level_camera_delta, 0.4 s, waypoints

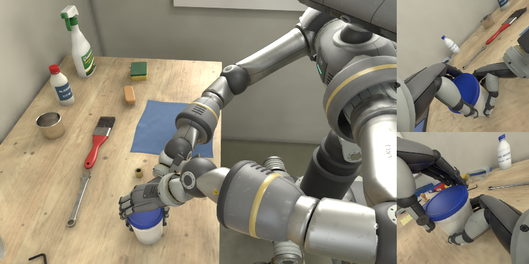R -114 659 351, 16 42 -89, -98 -1 -18, 62, tips 14 2 105, 18 77 105, 4 76 105, -11 74 102, -23 73 92. L -112 602 356, -15 99 2, 98 15 -12, 81, tips 10 7 104, 18 -87 105, 4 -86 106, -11 -84 102, -24 -82 88. Camera 696, 1 70 71, 100 -1 0

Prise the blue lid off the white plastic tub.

R501499499500500499485t501537494i499478499m500488499r500495500l500500500 L501492499500500504481t501462501i500521503m500518499r501510501l501503502
